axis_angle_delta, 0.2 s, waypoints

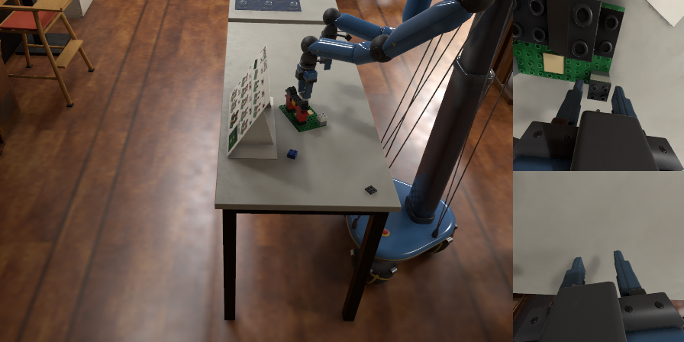R 395 -316 98, 0 0 -100, 25 -97 0, 46. L 501 -136 60, 0 0 -100, 39 -92 0, 46. Base. Camera 777 1620 1203, -4 -74 -67, -100 2 4

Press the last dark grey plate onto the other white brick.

right position: 0.0 0.1 -0.1; rotation: -0.15 -0.01 0.99 0.6
left position: 0.0 0.0 0.0; rotation: 0.94 0.35 -0.02 0.1
base: 0.0 0.0 0.0
